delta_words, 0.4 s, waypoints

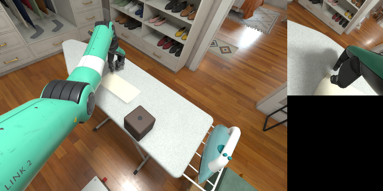R -116 558 616, -17 96 -22, 58 28 77, 8, tips 21 38 153, 23 77 155, 9 55 92. Camera 1477, 8 79 60, 99 -11 0

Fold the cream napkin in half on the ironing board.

R right 7 up 14 away 9 tipaway 0 open 1t500499500i500501500m500500500
